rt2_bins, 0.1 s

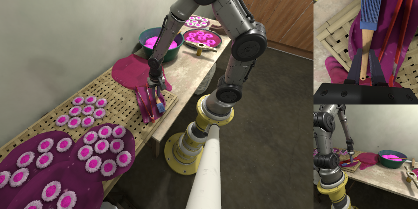R 310 68 61, 0 0 -100, 59 81 0, 17. Camera 41 441 635, 33 -46 -82, -82 -58 0

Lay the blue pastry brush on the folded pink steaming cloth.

0 128 128 125 128 128 128 255
